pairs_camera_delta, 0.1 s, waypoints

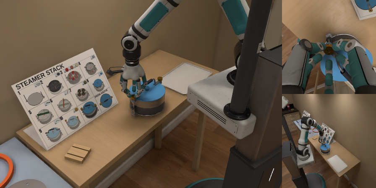R -34 -8 1294, 2 82 58, 65 -44 61, 34, tips 0 -25 147, 24 -8 147, 15 20 147, -15 20 147, -23 -7 147. Base. Camera 1763, -2 -81 -58

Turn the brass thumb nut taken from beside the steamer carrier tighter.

position x=+0 y=+11 z=+8 thumb thumb_x=+0 thumb_y=+0 thumb_z=+0 index index_x=+0 index_y=+0 index_z=+0 middle middle_x=+0 middle_y=+0 middle_z=+0 ring ring_x=+0 ring_y=+0 ring_z=+0 little little_x=+0 little_y=+0 little_z=+0 | base forward=+1 left=-1 turn_left=+0.0
